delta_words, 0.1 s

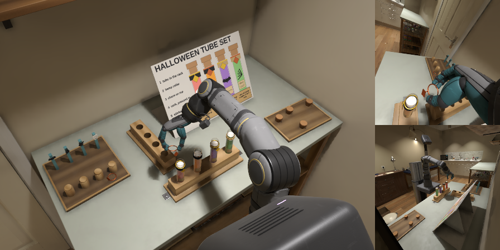R -46 767 607, -4 94 -33, -99 0 12, 26, tips 13 19 104, 20 58 106, 6 57 106. Base. Camera 960, 0 74 67, 100 0 0

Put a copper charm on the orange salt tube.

R right 66 up 3 away 10 tipnear 4 close 15t500505499i500497499m500497499 B500500500
